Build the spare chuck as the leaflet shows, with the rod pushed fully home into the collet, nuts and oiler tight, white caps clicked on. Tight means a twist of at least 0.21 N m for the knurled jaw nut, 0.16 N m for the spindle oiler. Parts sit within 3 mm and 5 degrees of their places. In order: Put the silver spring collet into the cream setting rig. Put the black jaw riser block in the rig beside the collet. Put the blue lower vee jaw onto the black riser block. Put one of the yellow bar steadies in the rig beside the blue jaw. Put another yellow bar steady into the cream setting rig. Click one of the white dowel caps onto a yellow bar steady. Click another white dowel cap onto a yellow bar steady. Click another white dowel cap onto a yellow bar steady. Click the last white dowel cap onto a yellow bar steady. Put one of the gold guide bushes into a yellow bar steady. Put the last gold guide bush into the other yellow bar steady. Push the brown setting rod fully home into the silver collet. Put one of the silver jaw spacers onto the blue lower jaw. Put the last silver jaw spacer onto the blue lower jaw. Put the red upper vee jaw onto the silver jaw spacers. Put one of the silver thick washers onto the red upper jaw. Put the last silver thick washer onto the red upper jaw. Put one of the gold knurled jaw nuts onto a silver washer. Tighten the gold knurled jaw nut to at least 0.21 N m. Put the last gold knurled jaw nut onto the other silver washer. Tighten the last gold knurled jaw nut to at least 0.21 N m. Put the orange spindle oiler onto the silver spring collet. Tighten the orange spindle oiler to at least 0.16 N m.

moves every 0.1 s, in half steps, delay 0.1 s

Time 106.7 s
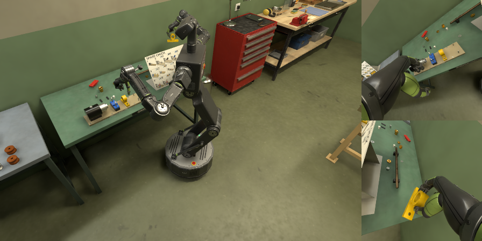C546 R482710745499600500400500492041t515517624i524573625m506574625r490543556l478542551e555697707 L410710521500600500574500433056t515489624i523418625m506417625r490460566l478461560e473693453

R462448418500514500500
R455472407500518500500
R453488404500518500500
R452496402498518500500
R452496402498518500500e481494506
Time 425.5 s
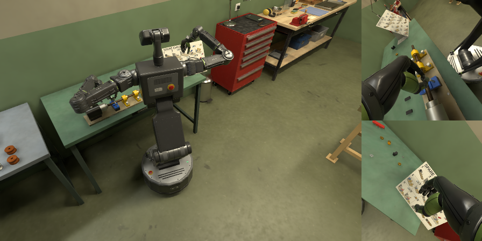C546 R513709656500600500425500566034t515522624i521571625m504571625r488572622l472574609e587692602 L373754557500600500422500438006t516469624i516441625m507456565r490457557l478459552e358695471

hold
hold
hold
L500500500
L501504503
L503508503
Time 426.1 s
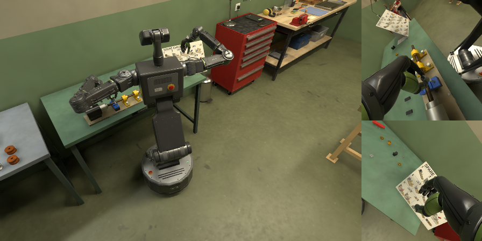C546 R513709656500600500425500567034t515522624i521571625m504571625r488572622l472574609e587692602 L373754558500600500422500438006t516469624i516441625m507456565r490457557l478459552e358695472

L502510501
L500510500
L500508500
L500508500
L500510500
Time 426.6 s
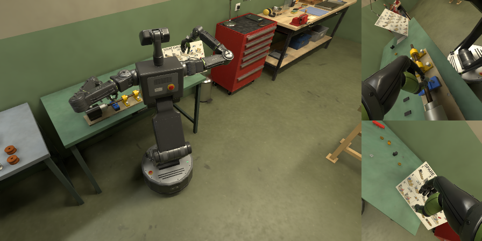C546 R513709656500600500425500566034t515522624i521571625m504571625r488572622l472574609e587692602 L374757558500600500422500438006t516469624i516441625m507456565r490457557l478459552e357694473

L500510500
L500510500
L500510500
L500510500
L500508500
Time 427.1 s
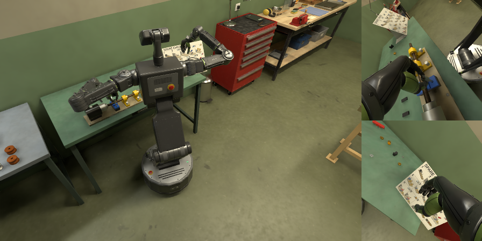C546 R513709656500600500425500566034t515522624i521571625m504571625r488572622l472574609e587692602 L374761558500600500422500438006t516469624i516441625m507456565r490457557l478459552e356694473

L500508500
L500508500
hold
hold
hold
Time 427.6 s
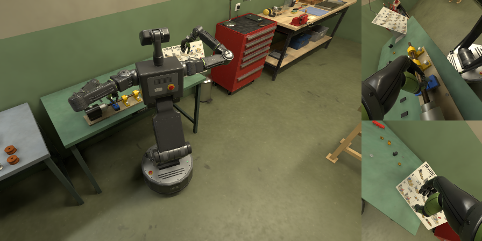C546 R513709656500600500425500566034t515522624i521571625m504571625r488572622l472574609e587692602 L374762558500600500422500438006t516469624i516441625m507456565r490457557l478459552e356694474

L500518500e497504501
L500536500e494508506
L500532500e492506510
L500520500t499492498i501508498l501500500e494498504
Lt499494498i501507498m500499499
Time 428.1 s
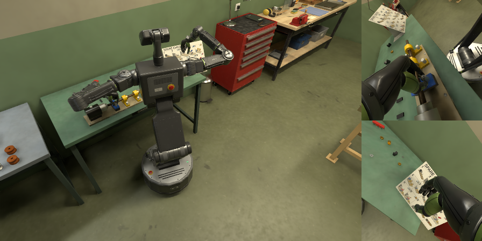C546 R513709656500600500425500566034t515522624i521571625m504571625r488572622l472574609e587692602 L374769558500600500422500438006t516469624i516441626m507456565r490457557l478459552e354695476

L500500500t500494499
Lm499500500
Lm500500501
Lt501495499i501505499
L500500500t500498500i500502500m501500500
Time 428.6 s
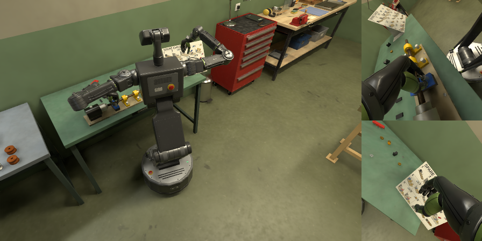C546 R513709656500600500425500566034t515522624i521571625m504571625r488572622l472574609e587692602 L374769558500600500422500438006t515469624i516441626m507455565r490457557l478459552e354695476

Lt500501500i500499500m500500499
Lt500503500i500497500
Lt500505499i500495499
hold
Lt500501500i499495500m500501504r500502503l500501502
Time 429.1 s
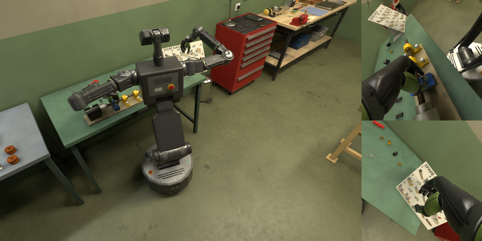C546 R513709656500600500425500567034t515522624i521571625m504571625r488572622l472574609e587692602 L374769558500600500422500438014t515474624i516435625m507455564r490458557l479459552e354695476

Li499497500m500500504r500502504
L500494500m500500503l500501505
L501470498m500502504r500500502
L500442500m500502505r500500502l501501504
L497426509500496500500r500500502
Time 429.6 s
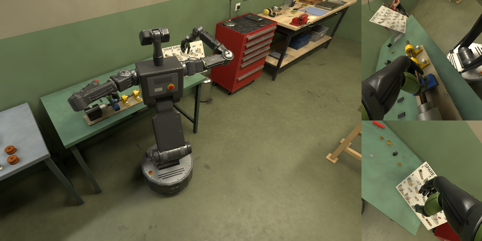C546 R513709656500600500425500566034t515522624i521571625m504571625r488572622l472574609e587692602 L373763558500600500422500438013t515473624i515433625m507458570r490459562l478461558e356694474

L494420523500490500500r500500502e500506500
L488420540498482499500m499499502r500500502l500500501e484506516
L485422556498476499500r500500502e471502530
L485424564500472500500r500500502e465496541
L481422568500472500500m500499501e461494552
